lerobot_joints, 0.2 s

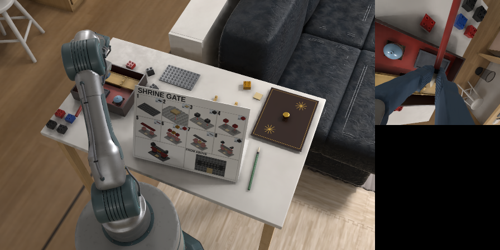R joints -15 43 91 28 40 9, 615 241 104, 8 33 -94, 23 91 34, 10. Torso joints 113. Base. Camera -457 -317 1376, 56 10 -82, 7 -100 -7
{"j1.pos": -15.2, "j2.pos": 43.4, "j3.pos": 90.6, "j4.pos": 27.6, "j5.pos": 40.3, "j6.pos": 9.1, "grip.pos": 11, "t1.pos": 113.2, "forward.pos": 0.0, "left.pos": 0.0, "turn_left.pos": 0.0}

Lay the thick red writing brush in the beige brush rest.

{"j1.pos": -15.5, "j2.pos": 42.6, "j3.pos": 92.6, "j4.pos": 25.2, "j5.pos": 32.6, "j6.pos": 28.0, "grip.pos": 8, "t1.pos": 113.2, "forward.pos": 0.0, "left.pos": 0.0, "turn_left.pos": 0.0}
